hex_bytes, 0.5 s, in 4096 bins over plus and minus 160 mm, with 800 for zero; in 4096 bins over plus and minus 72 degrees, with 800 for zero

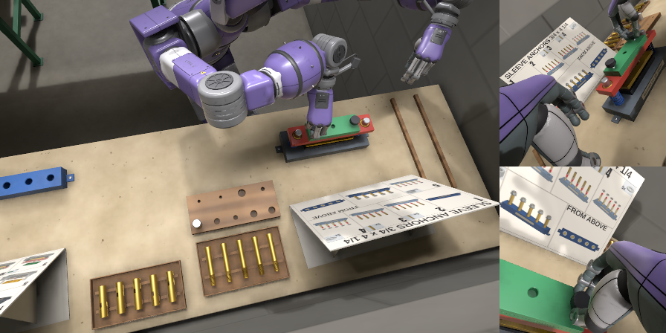R 225 779 378, 0 100 -1, -2 -1 -100, 17, tips 15 31 124, 23 63 124, 6 64 125, -10 43 55. L 510 748 549, -7 98 -20, 35 21 91, 46, tips 15 -16 124, 23 -78 125, 7 -77 126, -10 -40 66. Base. Camera 920, 4 95 31, 100 -4 0

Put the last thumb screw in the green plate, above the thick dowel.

8048048037FE7F89C6F9080080080080080080080080080080080080080080080080080080084B800800800800800800800800800800800800800800800
